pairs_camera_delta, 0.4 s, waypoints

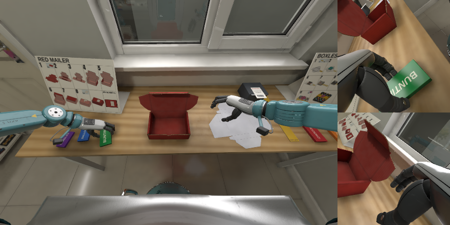R 229 0 513, -34 40 85, -55 -82 17, 60, tips 15 9 124, 21 84 125, 4 84 125. L -338 114 596, 0 59 81, -95 25 -18, 52, tips 15 -14 124, 21 -80 125, 4 -80 125. Base. Head 0 54. Camera 1307, 0 -58 -81

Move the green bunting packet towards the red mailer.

R: rotation rx=-0.1 ry=-0.1 rz=-0.1 grip=+1 thumb thumb_x=+0 thumb_y=+0 thumb_z=+0 index index_x=+0 index_y=+0 index_z=+0 middle middle_x=+0 middle_y=+0 middle_z=+0 | L: position x=+1 y=-19 z=-26 grip=-16 thumb thumb_x=+1 thumb_y=-13 thumb_z=-2 index index_x=+0 index_y=+10 index_z=-1 middle middle_x=+0 middle_y=+8 middle_z=-1
